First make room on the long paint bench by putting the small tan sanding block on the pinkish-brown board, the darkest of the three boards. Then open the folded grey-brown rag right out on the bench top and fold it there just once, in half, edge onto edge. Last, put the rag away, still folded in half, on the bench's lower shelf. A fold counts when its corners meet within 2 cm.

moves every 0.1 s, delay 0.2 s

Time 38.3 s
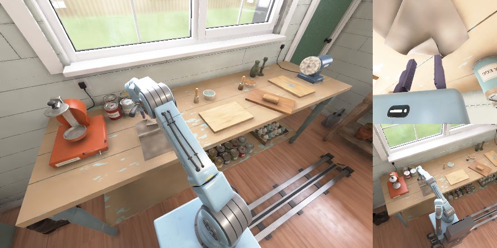C545 R437643410505600497400505505039e476567347

R504500494499482501500
R503500493499482501500
R503500494500482501500
R502501493500482501500
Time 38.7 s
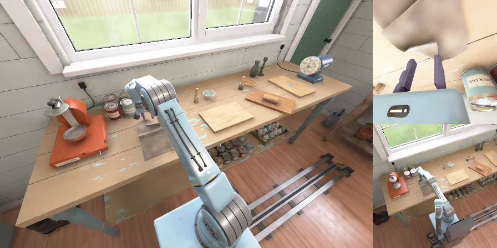C545 R438644407505600498403504478039e479564346

R503501494500482501500
R503501494500482501500
R503501494500482501500
R502501494500482501503
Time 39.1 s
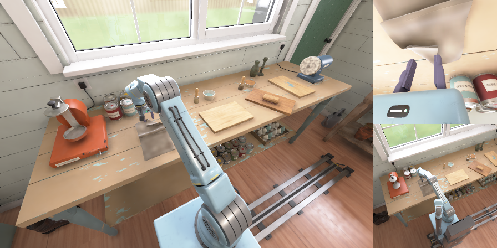C545 R439644404504600499414503449039e483560345

R503500494500482501500
R503500493500482501500
R503500493500482501500
R503501494500482501500
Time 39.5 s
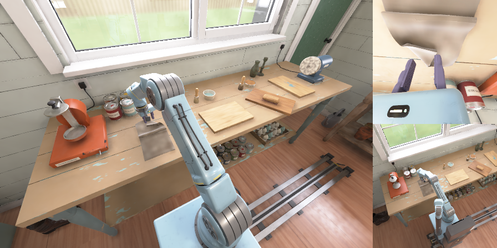C545 R441644402502600500431502428042e486557345

R503501494499482501500
R502500494500482501500
R502500494500484501500
R502500495500486500500
